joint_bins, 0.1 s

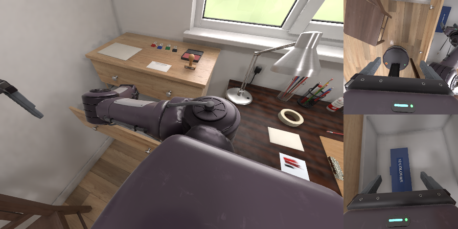R joints 80 -4 119 68 43 -31 27, 614 -459 675, 58 -1 -82, -1 -100 1, 110. L joints 163 -8 -136 88 -22 73 -157, 440 -58 1118, 0 0 -100, 0 -100 0, 110. Torso joints 630. Camera 86 -73 1336, 25 -58 -77, -92 -40 0

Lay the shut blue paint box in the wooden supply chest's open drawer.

136 124 122 137 138 128 124 254 128 128 128 128 128 128 128 255 128
